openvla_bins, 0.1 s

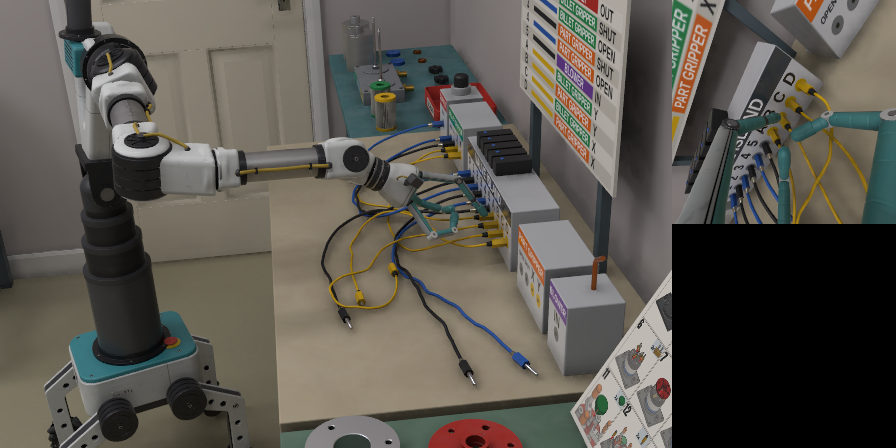R 268 -12 1778, 89 37 26, -44 82 36, 16, tips 0 -12 203, 14 8 146, -13 8 146. Base. Camera 877, -6 -89 -45

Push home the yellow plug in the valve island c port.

129 132 125 128 128 128 12 128 128 128 128 128 128 128 128 128 128 128 128
